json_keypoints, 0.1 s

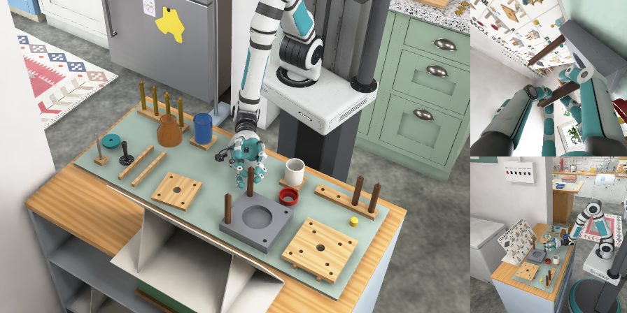R 540 239 125, 69 72 1, -72 69 1, 26, tips 0 -3 143, 39 -13 147, 15 25 150, -17 25 151, -73 -24 147. Base. Camera 1360 1018 1333, -50 -50 -71, -72 69 2
{"arm": {"points": [456.7, 152.7, 124.4, 556.3, 223.5, 125.3, 523.5, 255.0, 125.6], "thumb": [0.0, -3.2, 143.3], "index": [39.1, -12.9, 146.7], "middle": [15.1, 25.0, 150.1], "ring": [-16.7, 24.8, 151.5], "little": [-73.4, -24.3, 147.1]}, "base": [0.0, 0.0, 0.000]}

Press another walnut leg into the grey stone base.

{"arm": {"points": [456.6, 152.9, 121.8, 550.7, 228.8, 122.1, 528.9, 249.8, 122.3], "thumb": [0.0, 4.8, 137.5], "index": [38.9, -13.0, 146.8], "middle": [14.4, 17.2, 147.9], "ring": [-13.6, 17.9, 148.3], "little": [-73.4, -23.8, 147.3]}, "base": [0.1, 0.0, 0.000]}
